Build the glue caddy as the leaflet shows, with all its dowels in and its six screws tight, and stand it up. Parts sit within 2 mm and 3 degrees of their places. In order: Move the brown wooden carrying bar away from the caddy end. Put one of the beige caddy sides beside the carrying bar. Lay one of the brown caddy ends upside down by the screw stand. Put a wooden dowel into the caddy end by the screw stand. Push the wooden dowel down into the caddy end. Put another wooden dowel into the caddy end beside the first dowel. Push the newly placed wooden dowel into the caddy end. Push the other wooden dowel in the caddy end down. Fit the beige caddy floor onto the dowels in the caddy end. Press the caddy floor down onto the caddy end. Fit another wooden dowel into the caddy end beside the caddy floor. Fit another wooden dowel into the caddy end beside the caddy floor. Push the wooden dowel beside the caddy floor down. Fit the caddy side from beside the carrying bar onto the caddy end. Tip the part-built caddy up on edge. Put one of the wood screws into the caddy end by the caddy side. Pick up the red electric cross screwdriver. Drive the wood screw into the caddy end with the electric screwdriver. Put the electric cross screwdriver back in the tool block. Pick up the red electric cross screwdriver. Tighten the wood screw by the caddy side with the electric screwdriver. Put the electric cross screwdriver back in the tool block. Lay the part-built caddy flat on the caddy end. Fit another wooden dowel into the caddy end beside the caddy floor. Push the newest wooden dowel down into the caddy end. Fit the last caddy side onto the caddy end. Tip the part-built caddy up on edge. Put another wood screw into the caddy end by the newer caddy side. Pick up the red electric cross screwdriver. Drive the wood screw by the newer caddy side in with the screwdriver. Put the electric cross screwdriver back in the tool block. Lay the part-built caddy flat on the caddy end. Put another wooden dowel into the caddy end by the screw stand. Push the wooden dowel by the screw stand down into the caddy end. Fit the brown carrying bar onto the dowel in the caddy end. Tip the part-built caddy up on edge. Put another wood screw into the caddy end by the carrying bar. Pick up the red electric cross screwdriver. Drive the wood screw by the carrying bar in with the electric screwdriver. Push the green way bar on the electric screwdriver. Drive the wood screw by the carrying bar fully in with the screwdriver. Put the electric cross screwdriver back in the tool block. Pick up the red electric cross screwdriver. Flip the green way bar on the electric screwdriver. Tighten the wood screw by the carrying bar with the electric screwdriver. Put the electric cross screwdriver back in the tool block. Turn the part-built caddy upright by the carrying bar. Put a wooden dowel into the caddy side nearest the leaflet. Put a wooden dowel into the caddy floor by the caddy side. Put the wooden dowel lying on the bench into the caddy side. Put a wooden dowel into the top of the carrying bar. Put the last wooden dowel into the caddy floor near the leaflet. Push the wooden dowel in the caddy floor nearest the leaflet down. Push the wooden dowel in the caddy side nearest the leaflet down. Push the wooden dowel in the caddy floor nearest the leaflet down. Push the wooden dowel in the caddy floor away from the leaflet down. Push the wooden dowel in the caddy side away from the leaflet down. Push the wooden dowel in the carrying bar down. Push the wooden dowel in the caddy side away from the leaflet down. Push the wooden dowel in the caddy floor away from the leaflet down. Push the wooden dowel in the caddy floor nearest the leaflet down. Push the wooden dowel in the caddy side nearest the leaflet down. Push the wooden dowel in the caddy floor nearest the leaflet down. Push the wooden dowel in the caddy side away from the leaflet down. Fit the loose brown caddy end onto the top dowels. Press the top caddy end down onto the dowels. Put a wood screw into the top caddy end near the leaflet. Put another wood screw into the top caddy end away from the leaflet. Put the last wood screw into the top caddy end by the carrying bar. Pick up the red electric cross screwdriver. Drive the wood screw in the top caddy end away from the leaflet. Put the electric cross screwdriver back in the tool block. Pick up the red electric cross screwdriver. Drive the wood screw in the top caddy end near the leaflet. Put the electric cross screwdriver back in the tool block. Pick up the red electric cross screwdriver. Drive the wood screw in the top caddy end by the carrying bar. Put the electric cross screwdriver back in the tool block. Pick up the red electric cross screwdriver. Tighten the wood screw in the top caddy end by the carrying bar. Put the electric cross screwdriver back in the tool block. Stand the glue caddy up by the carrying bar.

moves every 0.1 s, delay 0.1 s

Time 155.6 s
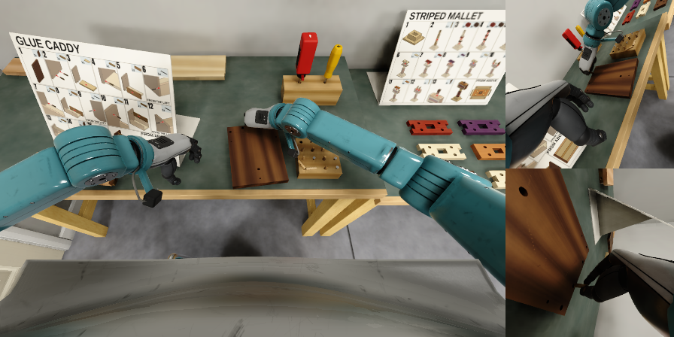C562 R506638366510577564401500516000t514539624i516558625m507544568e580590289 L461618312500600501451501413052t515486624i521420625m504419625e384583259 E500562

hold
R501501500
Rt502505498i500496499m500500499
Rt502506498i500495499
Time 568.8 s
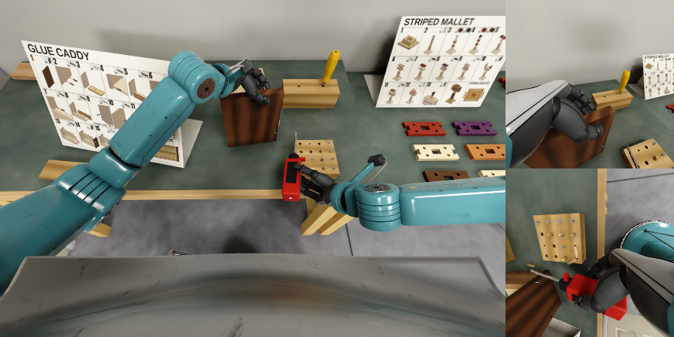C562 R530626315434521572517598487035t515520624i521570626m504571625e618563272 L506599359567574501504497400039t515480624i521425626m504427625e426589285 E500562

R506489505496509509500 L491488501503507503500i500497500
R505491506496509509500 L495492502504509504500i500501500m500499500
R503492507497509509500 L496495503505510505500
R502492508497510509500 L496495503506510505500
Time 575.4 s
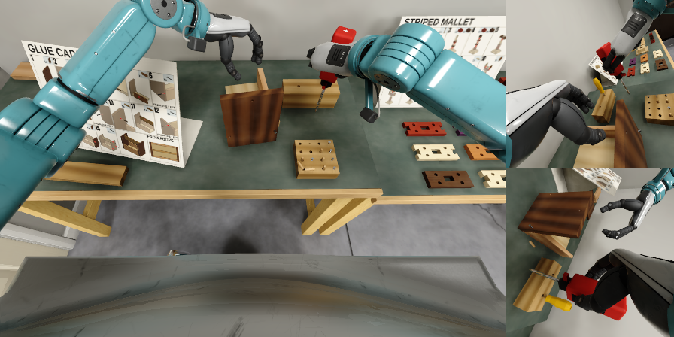C562 R545585362535566567411500546035t515520624i520570625m505571625e609566282 L496585364529596499428521434047t515484624i521422626m504422625e419568299 E500562

R496499497 L496500497 B503498498
R495500497 L495500497 B504497498
R494500496500499500500 L494500495500499500500 B504497497
R493499495 L492499494 B505496496
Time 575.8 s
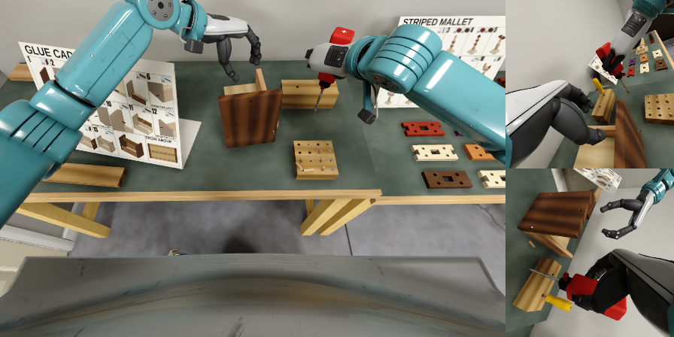C562 R543589361535566567411500546035t515520624i520570625m505571625e607572282 L494590363529596499428521434047t515484624i521422626m504422625e416573299 E500562

R491499494 L491499493 B507495496
R490499493500499500500 L491500492499499500500 B508495496
R489500493 L490501491e486500494 B508494495
R488499492500499500500e496500503 L488500490500499500500 B509494494
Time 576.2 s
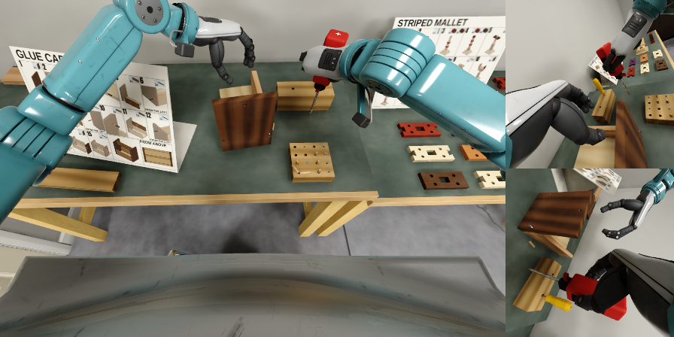C561 R546588359534566567411500545035t515520624i520570625m505571625e612572284 L497589360529596499429521433047t515484624i521422626m504422625e418572297 E500562

R488499491500499500500e496500504 L487500489 B510493494
R487499491500499500500 L486500489500499500500 B510492494
R485500490500498500500 L486501488 B511492493
R485498489 L486499487500498500500 B512492492
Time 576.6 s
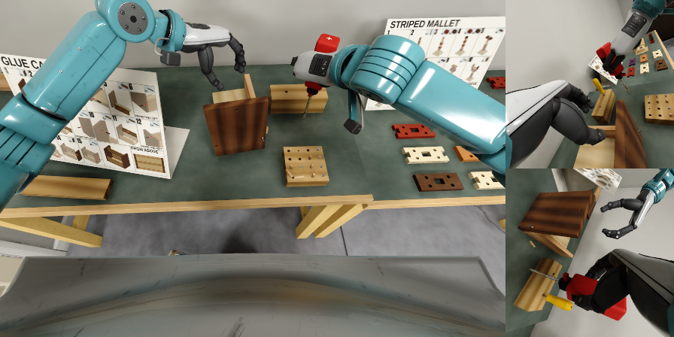C562 R538583359532566568410500543035t515520624i520570625m505571625e608567288 L489584358529596500431521431047t515484624i521422626m504422625e410568294 E500562

R485499489500499500500 L484500486 B512492492
R484500489500498500500 L484500486500498500500 B512491493
R483499488 L484500486 B513491492
R484499487500499500500 L484500485499499500500 B513491492
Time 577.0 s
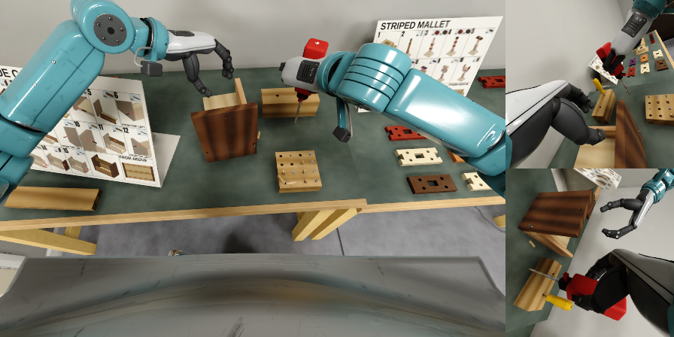C562 R530585351531566568409500542035t515520624i520570625m505571625e603571287 L481586350529596501432521430047t515484624i521422626m504422625e401571289 E500562

R484499488500498500500 L483501485499499500500 B513490492
R482499487 L483500485500498500500 B514490492
R484499487500499500500 L484500485 B514490491
R483500487500498500500 L484500485500499500500 B513491491
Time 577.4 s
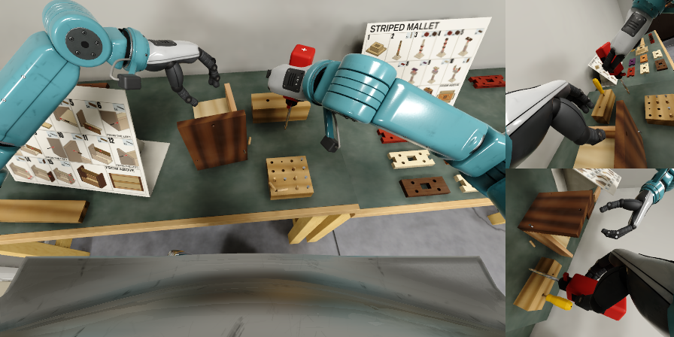C562 R520585349529566569408500539035t515520624i520570625m505571625e595573292 L471586347529596501434521428047t515484624i521422626m504422625e391571283 E500562

R483500487 L484500484499499500500 B513491492
R484499486500498500500 L484500484499498500500 B513491492
R485499487 L484500485 B513491492
R486499489500499500500 L485500486500499501500 B512491493
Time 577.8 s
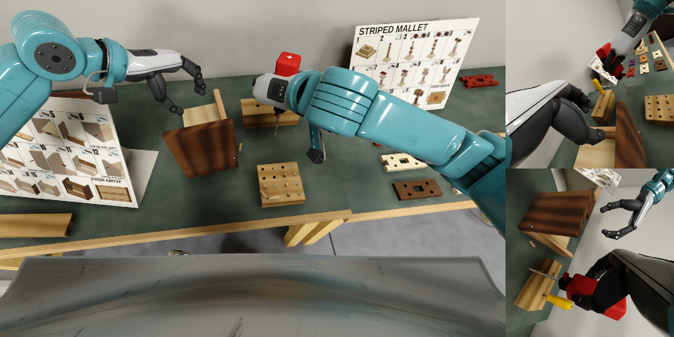C561 R513585342527566570407500537035t515520624i520570625m505571625e589575293 L463586338529596501435521427047t515484624i521422626m504422625e382568275 E500562

R486499488500498500500 L486500486500499501500 B511492493
R486499488 L487500486500498500500 B511492493
R487499489501499499500 L488500487 B511492493
R488500490t503534489m499488496 L489500489500499500500 B510493494
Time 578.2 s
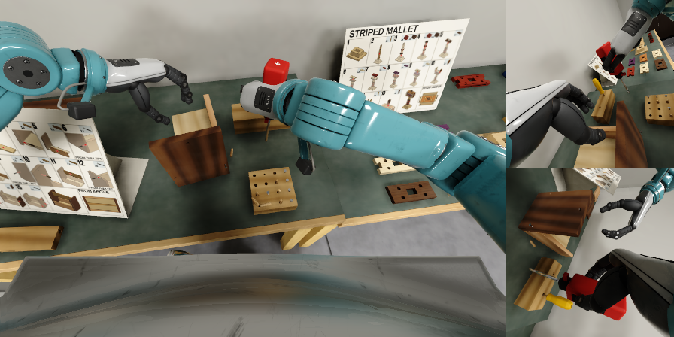C562 R506586337526566570406499535035t515520624i520570625m506571625e583577293 L457586333529596502436521426047t515484624i521422626m504422625e376567268 E500562

R490499491500499500500 L489500489500499500500 B509494494
R490499491 L490500489 B508494495
R491499492500499500500 L491500490499499500500 B507495496
R492500493500499500500 L493500492 B507495496
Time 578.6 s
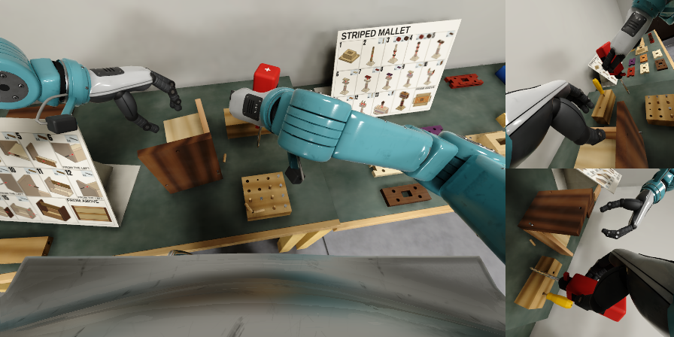C563 R503587331525566571406500534035t516520624i519570625m504571625e580580292 L454588326529596503438521425047t515484624i521422626m504422625e373564259 E500562

R493499494500499500500 L493500493500499500500 B506496496
R494499495 L494500494 B505497497
R496499495 L496500495 B504498498
R497499496 L497500497 B503498498
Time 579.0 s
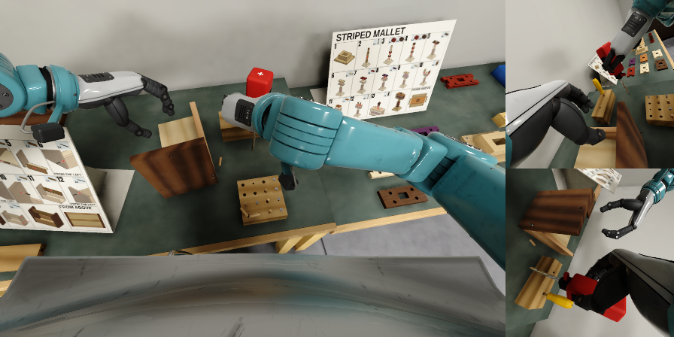C562 R502585330524566571405500532035t516520624i519570625m504571625e579579294 L453586324528596503439521423047t515484624i521422626m504422625e372558255 E500562

R498499498 L498500498
hold
R499499499
hold
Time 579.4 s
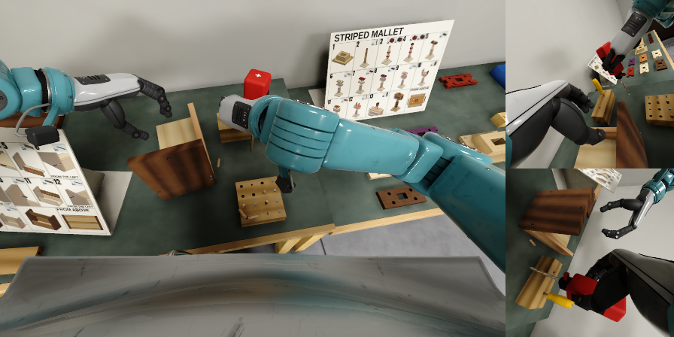C562 R502586329524566571406500533035t516520624i519570625m504571625e578580294 L453586323529596503439521424047t515484624i521422626m504422625e372558255 E500562

Rt501534489i501476492
hold
hold
hold
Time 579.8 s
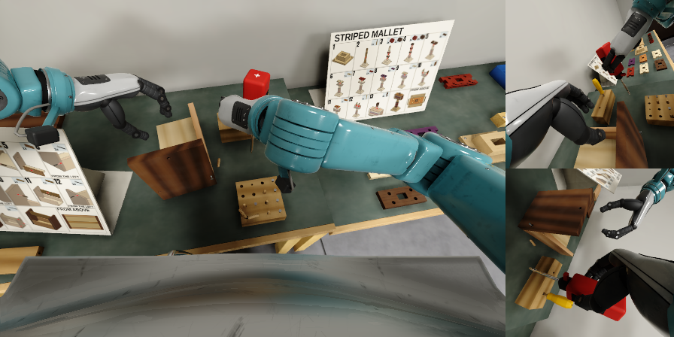C562 R502586329524566571406500533035t515520624i521570625m504571625e578580294 L453586324529596503439521424047t515484624i521422626m504422625e372558255 E500562

R497501505501500500500
R494502511502500499500
R491504518502500499500
R490505523503499499500
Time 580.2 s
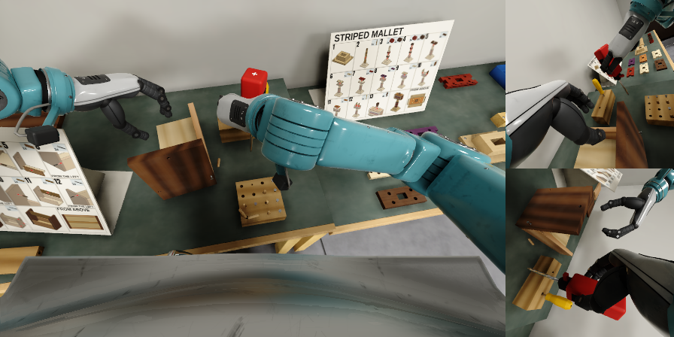C562 R500586332525565572406500533035t515520624i521570625m505571625e577579295 L453586324529596503439521424047t515484624i521422626m504422625e372558255 E500562

R489506525504499498500
R488506524504499498500
R487505524503499499500
R488504525503500499500
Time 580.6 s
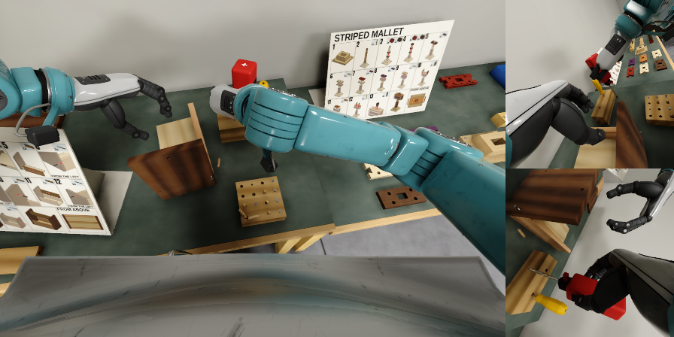C562 R496589342526561575405501532035t515520624i521570625m505571625e575579296 L453586324528596503439521424047t515484624i521422626m504422625e372558255 E500562

R488504525504500499500
R488504524504499499500
R488505524503499499500
R489506524503499499500
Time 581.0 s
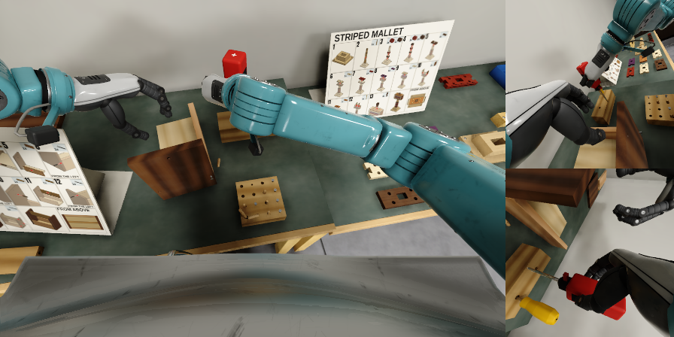C562 R490591354527557578405501532035t515520624i521570625m505571625e568577298 L453586324528596503439521424047t515484624i521422626m504422625e372558255 E500562

R492506521
R495506517
R497504512
R499503507
